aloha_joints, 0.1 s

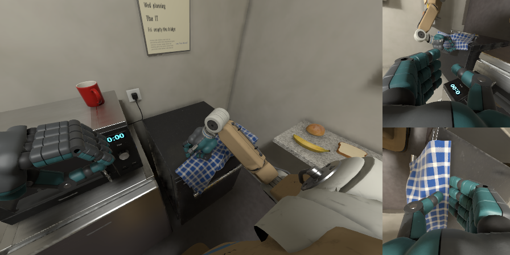R joints 10 32 124 39 -106 6, 464 -304 69, 33 10 -94, 90 28 34, 13, tips 0 -21 180, 43 18 183, 14 18 183, -14 18 183, -43 18 183. L joints 33 34 132 94 -91 -12, 391 48 340, 8 -85 -52, -10 51 -86, 26, tips 0 27 180, 43 -24 183, 14 -24 183, -14 -24 183, -43 -24 183. Torso joints 545. Head -31 39. Camera 94 -46 604, 66 -40 -63, -52 -85 0
[0.568, 0.588, 2.307, 1.633, -1.587, -0.203, 0.17, 0.000, 0.027, 0.180, 0.043, -0.024, 0.183, 0.014, -0.024, 0.183, -0.014, -0.024, 0.183, -0.043, -0.024, 0.183, 0.171, 0.565, 2.161, 0.673, -1.850, 0.111, 0.08, 0.000, -0.021, 0.180, 0.043, 0.018, 0.183, 0.014, 0.018, 0.183, -0.014, 0.018, 0.183, -0.043, 0.018, 0.183, 0.545, -0.549, 0.681]

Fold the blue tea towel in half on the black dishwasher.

[0.567, 0.589, 2.307, 1.634, -1.585, -0.204, 0.17, 0.000, 0.028, 0.180, 0.043, -0.024, 0.183, 0.014, -0.025, 0.183, -0.014, -0.025, 0.183, -0.043, -0.024, 0.183, 0.203, 0.438, 2.135, 0.552, -1.900, 0.044, 0.08, 0.000, -0.021, 0.181, 0.043, 0.018, 0.183, 0.014, 0.018, 0.183, -0.014, 0.018, 0.183, -0.043, 0.018, 0.183, 0.545, -0.548, 0.681]
